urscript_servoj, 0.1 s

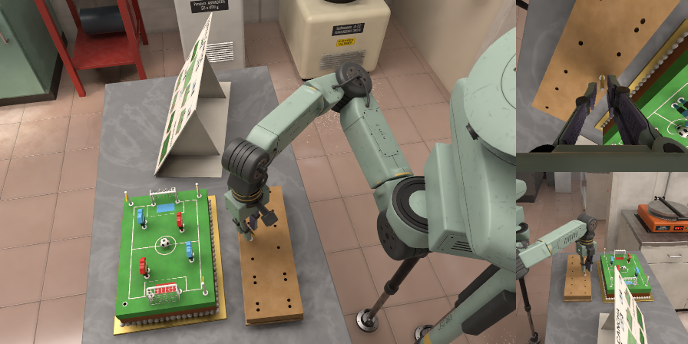R joints 64 108 -69 125 -63 96 -76, 580 21 88, 0 0 -100, 62 78 0, 17. Torso joints 617. Base. Camera 461 481 907, 12 -60 -79, -98 -20 0
servoj([1.1198, 1.8815, -1.1979, 2.1789, -1.1021, 1.6777, -1.3279])
rq_move(218)
set_torso([0.617])
set_base([0.000, 0.000, 0.0000])

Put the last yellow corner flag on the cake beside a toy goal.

servoj([1.1222, 1.8743, -1.2086, 2.1863, -1.1132, 1.6708, -1.3278])
rq_move(254)
set_base([0.000, 0.000, 0.0001])
